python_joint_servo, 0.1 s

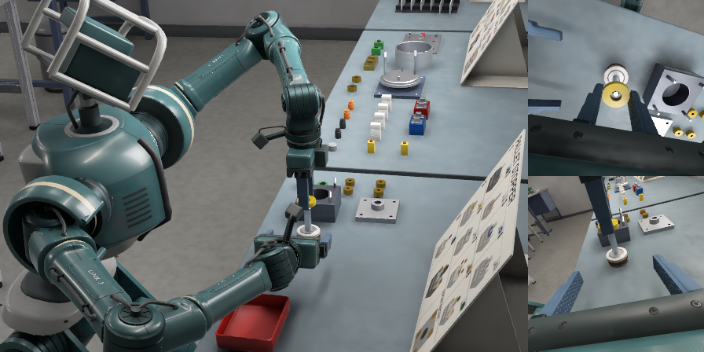R joints 83 44 -95 111 -33 26 -71, 407 36 65, -4 96 -29, 100 4 0, 102. L joints -54 143 68 111 117 -82 69, 400 133 98, 0 0 -100, -5 100 0, 37. Torso joints 280. Base. Camera 798 -1342 943, -28 84 -46, 96 28 -7
right.servo_j([1.452, 0.770, -1.654, 1.940, -0.570, 0.455, -1.233])
right.gripper.move(0.102)
left.servo_j([-0.950, 2.497, 1.191, 1.934, 2.037, -1.424, 1.208])
left.gripper.move(0.037)
torso.move(0.280)
base.move(0.000, 0.000, 0.000)

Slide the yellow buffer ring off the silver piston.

left.servo_j([-0.929, 2.497, 1.199, 1.905, 2.061, -1.453, 1.183])
left.gripper.move(0.000)
